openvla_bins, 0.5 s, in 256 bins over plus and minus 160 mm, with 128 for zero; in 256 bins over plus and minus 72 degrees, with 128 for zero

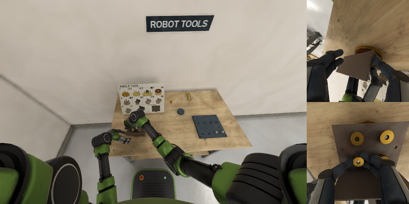R -174 231 857, 1 62 78, 100 0 -1, 16, tips 0 -18 145, 12 14 146, -12 16 147. L -209 272 804, 61 35 71, -58 -42 70, 70, tips 0 44 145, 12 -42 146, -12 -42 146. Base. Head 0 52. Camera 887, 0 -62 -79

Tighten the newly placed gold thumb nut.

129 127 128 129 141 146 0 128 130 126 128 127 128 128 125 126 128 128 128 128 128 128 141 128 128 128 128 128 128 128 128 128 128 128 128 128 128
